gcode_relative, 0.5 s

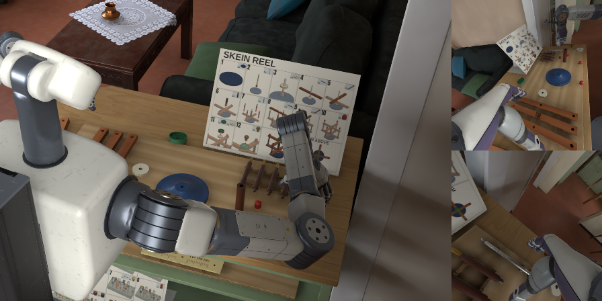R 584 -379 799, -3 25 -97, 18 -95 -25, 96, tips 15 -12 123, 21 106 124, 4 106 125, -13 107 122, -28 104 102. L 456 253 930, -21 -27 -94, -79 61 0, 96, tips 15 12 123, 21 -106 124, 4 -106 125, -13 -107 122, -28 -104 102. Base. Camera -631 -614 1928, 72 28 -64, 40 -92 6

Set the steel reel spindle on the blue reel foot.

T1 G91 G1 X5.8 Y1.1 Z-6.6 A0.1 B0.5 C-0.7 S96.0
T1 M100 (ring) 0.0 -4.0 0.5
